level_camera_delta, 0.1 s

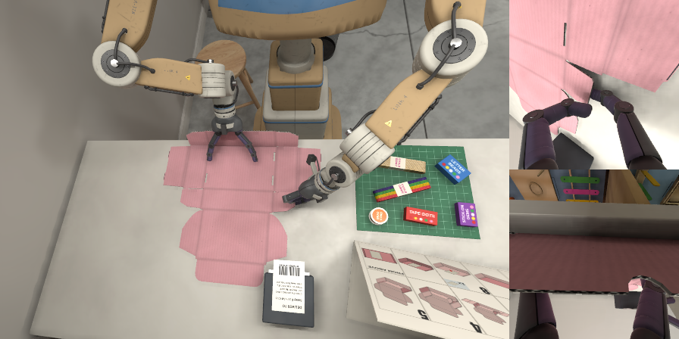R -185 758 320, -4 82 -58, 100 -1 -8, 126, tips 0 -75 146, 0 74 147. L 11 757 171, -45 89 -10, 87 46 20, 0, tips 0 0 146, 0 -11 108. Base. Camera 1573, -14 93 34, 99 15 0

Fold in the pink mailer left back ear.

R501505502501499500491t500508503i500491503 L490500499499499501500t500500500i500500501 B500500500
